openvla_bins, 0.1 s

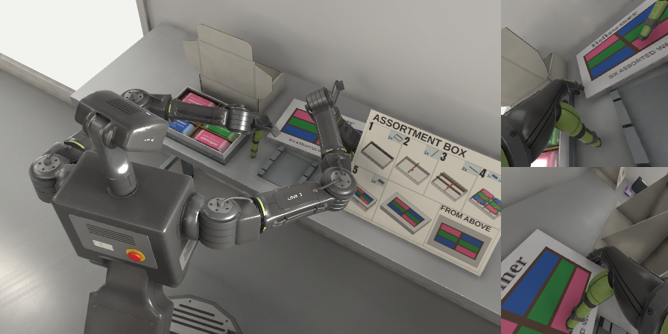R 290 -50 1739, -2 51 86, 87 43 -24, 96, tips 13 -31 114, 16 102 124, 2 102 125, -14 103 118, -28 104 102. L 32 -82 1781, 5 61 79, -39 74 -55, 96, tips 15 12 123, 25 -108 123, 6 -107 125, -10 -41 66, -22 -39 59. Base. Camera 1329, -3 -64 -76

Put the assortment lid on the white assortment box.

128 128 128 128 128 128 255 128 128 128 130 125 129 128 125 128 129 127 128 128 128 128 128 128 128 128 128 128 255 128 128 128 128 128 128 128 128 128 128 128 128 128 128 128 128 128 128
